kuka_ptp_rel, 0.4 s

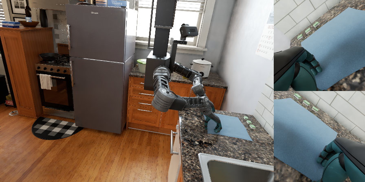R joints 6 89 -25 136 43 -56 62, 426 -328 925, 0 0 -100, 100 -2 0, 45, tips 15 17 125, 21 76 125, 4 76 125, -12 77 122. L joints 71 6 -90 104 34 -97 94, 433 -117 925, 0 1 -100, -100 1 0, 45, tips 15 -17 124, 21 -76 125, 4 -77 125, -12 -78 122. Torso joints 346. Base. Camera 54 -1400 1597, -14 91 -40, 98 18 7

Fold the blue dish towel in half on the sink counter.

R: PTP_REL {A1 -0.32, A2 -0.20, A3 -0.34, A4 0.11, A5 -0.77, A6 0.07, A7 0.42}
R: GRIP(45.4)
R: SET_middle({middle_x 1.0, middle_y 1.2, middle_z 0.1})
L: PTP_REL {A1 0.35, A2 0.12, A3 -0.88, A4 0.07, A5 0.28, A6 0.54, A7 0.72}
L: GRIP(45.4)
